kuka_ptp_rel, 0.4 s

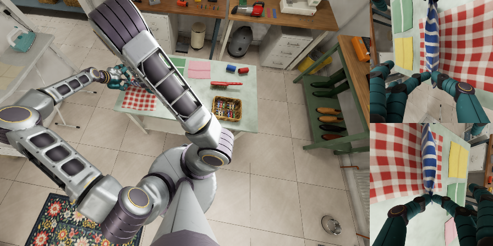R joints -33 53 -38 120 41 -18 8, 743 -239 124, 52 -27 -81, 60 -56 57, 0, tips 0 -15 231, 37 124 232, 0 14 234, -37 124 232. L joints 15 67 33 78 -42 27 -19, 898 -68 120, 29 -50 -82, -61 56 -56, 0, tips 0 14 231, 37 -124 232, 0 -14 233, -37 -124 232. Torso joints 224. Camera 24 -32 1040, 29 -21 -93, -58 -82 0

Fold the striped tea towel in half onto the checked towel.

R: PTP_REL {A1 0.93, A2 4.60, A3 6.35, A4 3.62, A5 -0.10, A6 -8.62, A7 5.16}
L: PTP_REL {A1 4.54, A2 -1.14, A3 -2.98, A4 8.34, A5 -1.67, A6 -7.28, A7 -0.68}
L: SET_thumb({thumb_x 0.0, thumb_y 8.1, thumb_z 5.0})
L: SET_index({index_x 0.0, index_y 2.5, index_z 0.5})
L: SET_middle({middle_x 0.0, middle_y -12.1, middle_z 6.6})
L: SET_ring({ring_x 0.0, ring_y 1.4, ring_z 1.0})
